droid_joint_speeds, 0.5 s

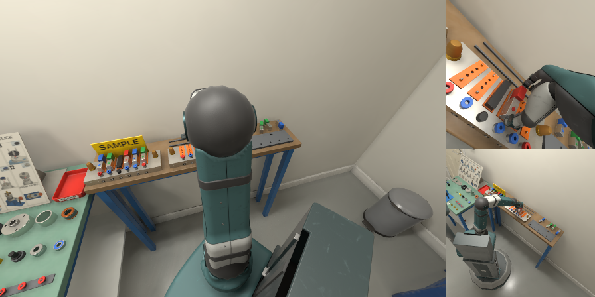R joints 42 6 123 14 -7, 428 -314 64, -3 -6 -100, 80 -59 1, 43, tips 14 6 124, 15 84 125, 6 45 63. Torso joints 544. Base. Head -53 44. Camera -13 110 600, 43 -58 -69, -80 -60 0

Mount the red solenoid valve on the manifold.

[0.00, -0.09, -0.02, 0.11, 0.00, 0.71, 0.000, 0.000, 0.000, 0.000, 0.000, 0.000, 0.000, 0.000, 0.000, 0.000, 0.000, 0.000, 0.000, 0.00, 0.00]
